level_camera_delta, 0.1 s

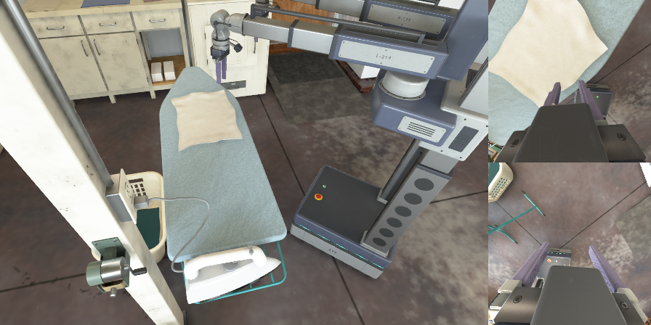R 96 660 1523, 0 100 0, 53 0 85, 80. L -90 660 1098, -3 100 -5, 41 6 91, 36. Camera 1691, 1 74 68, 100 -1 0

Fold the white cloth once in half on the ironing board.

R500500500500500500500 L496500553500505501500
